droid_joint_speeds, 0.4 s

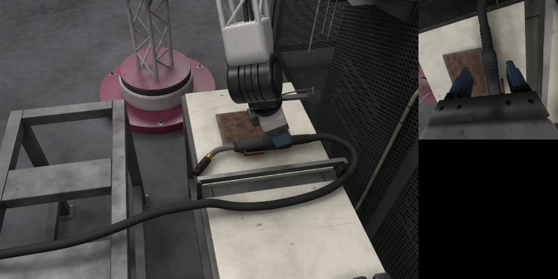R joints -59 40 27 82 43 38 70, 419 812 86, -36 21 -91, 70 70 -12, 66. Camera 1040 1058 736, -55 -40 -73, -58 81 0

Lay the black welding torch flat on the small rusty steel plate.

[0.00, 0.01, 0.01, -0.01, 0.01, -0.01, -0.01, 0.30]
